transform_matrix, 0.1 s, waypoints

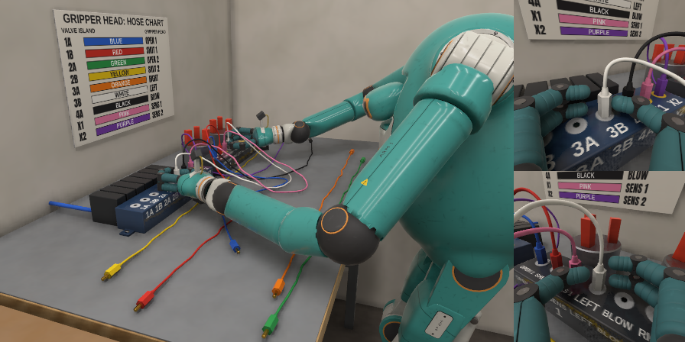R 629 -147 74, 88 46 -9, 47 -87 13, 20, tips 0 -19 129, 12 18 131, -12 18 130. L 632 164 67, 88 -47 -1, -47 -88 -5, 24, tips 0 22 130, 12 -18 131, -12 -20 131. Base. Camera 97 968 391, 34 -88 -32, -93 -36 -1
right matrix: 0.020 0.471 0.882 0.629 0.163 -0.871 0.462 -0.147 0.986 0.135 -0.094 0.074; gripper: 0.020; thumb: 0.000 -0.019 0.129; index: 0.012 0.018 0.131; middle: -0.012 0.018 0.130
left matrix: -0.011 -0.473 0.881 0.632 -0.047 -0.880 -0.473 0.164 0.999 -0.047 -0.013 0.067; gripper: 0.024; thumb: 0.000 0.022 0.130; index: 0.012 -0.018 0.131; middle: -0.012 -0.020 0.131
base: 0.000 0.000 0.000

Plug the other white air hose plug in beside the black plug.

right matrix: 0.027 0.471 0.882 0.615 0.159 -0.873 0.461 -0.155 0.987 0.128 -0.098 0.080; thumb: 0.000 -0.021 0.130; index: 0.012 0.018 0.130; middle: -0.012 0.018 0.131
left matrix: -0.010 -0.472 0.881 0.615 -0.049 -0.880 -0.472 0.174 0.999 -0.048 -0.014 0.072; gripper: 0.022; thumb: 0.000 0.020 0.130; middle: -0.012 -0.021 0.132
base: 0.000 0.000 0.001
